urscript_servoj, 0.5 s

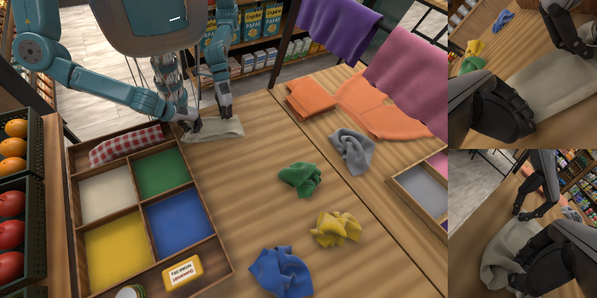R joints 45 25 -74 80 75 -39 -42, 420 -13 767, 2 11 -99, 17 98 11, 6, tips 15 32 124, 21 55 126, 4 51 126. L joints 2 13 -32 107 -13 -66 38, 398 125 765, 1 0 -100, -100 0 -1, 3, tips 15 -38 124, 21 -56 126, 4 -56 125. Torso joints 353. Base. Camera 891 -125 1379, -47 25 -85, 42 91 4
servoj([0.7859, 0.4299, -1.2889, 1.3923, 1.3117, -0.6724, -0.7416]) # right
rq_move(239) # right
set_thumb([0.015, 0.032, 0.124]) # right
set_index([0.021, 0.055, 0.126]) # right
set_middle([0.004, 0.051, 0.126]) # right
servoj([0.0295, 0.2335, -0.5605, 1.8683, -0.2213, -1.1510, 0.6628]) # left
rq_move(247) # left
set_thumb([0.015, -0.038, 0.124]) # left
set_index([0.021, -0.056, 0.126]) # left
set_middle([0.004, -0.056, 0.125]) # left
set_torso([0.353])
set_base([0.000, 0.000, 0.0000])

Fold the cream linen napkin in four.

servoj([0.7809, 0.4262, -1.2889, 1.3811, 1.3204, -0.6676, -0.7561]) # right
rq_move(255) # right
set_thumb([0.016, 0.042, 0.123]) # right
set_index([0.021, 0.046, 0.124]) # right
set_middle([0.004, 0.044, 0.125]) # right
servoj([0.0309, 0.2328, -0.5609, 1.8564, -0.2189, -1.1488, 0.6625]) # left
rq_move(242) # left
set_index([0.021, -0.058, 0.126]) # left
set_middle([0.003, -0.057, 0.126]) # left
set_base([0.000, 0.000, -0.0002])
